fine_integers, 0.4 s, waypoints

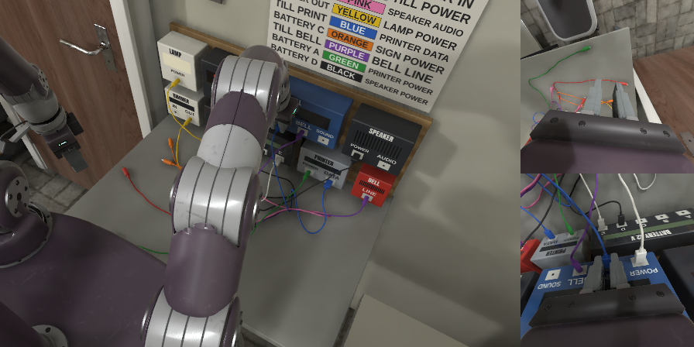R 631 -38 198, 37 0 -93, -1 100 0, 16. L 273 286 212, 11 -6 -99, 42 91 0, 23. Base. Camera -50 -307 896, 57 26 -78, 48 -88 6
63066,-3799,19766,-76,27614,9,1568,27302,28584,21164,6544,29508,-471,2297,0,0,0

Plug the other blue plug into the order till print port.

62966,-3739,19770,-70,27625,-1,2668,28269,27660,20469,4347,29989,-383,2297,25,2,-1
